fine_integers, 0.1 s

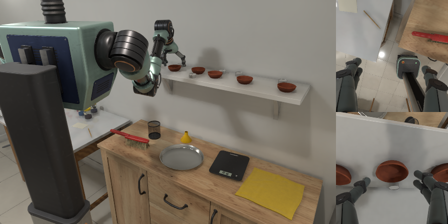R 683 -166 501, 51 -5 -86, 10 99 0, 95, tips 0 -57 145, 12 55 146, -12 55 146. L 482 336 273, 0 0 -100, 0 -100 0, 126, tips 0 75 145, 12 -74 147, -12 -74 147. Base. Camera -578 -608 834, 84 33 -43, 35 -94 -2
68312,-16615,50106,1325,26020,-385,9467,0,-5654,14527,1151,5523,14640,-1152,5523,14640,48183,33605,27306,31401,-3,-34,12610,0,7514,14544,1152,-7408,14653,-1152,-7408,14653,0,0,0

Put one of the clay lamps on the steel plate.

68331,-16671,48688,1333,26141,-368,9485,0,-5662,14522,1152,5557,14636,-1151,5557,14636,48208,33586,27308,31407,-2,-25,12610,0,7516,14543,1151,-7410,14652,-1152,-7410,14652,-12,-10,2
